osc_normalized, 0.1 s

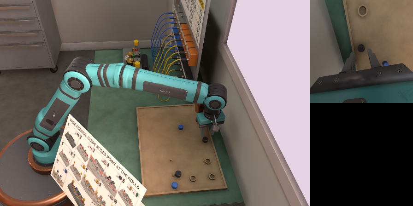R 747 -534 73, 0 0 -100, -98 21 0, 38. Base. Camera 192 -1101 1018, 32 63 -71, 90 -44 2

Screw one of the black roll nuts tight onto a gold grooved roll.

[0.002, 0.006, -0.051, 0.000, 0.000, 0.000, 0.32, 0.000, 0.000, 0.000]
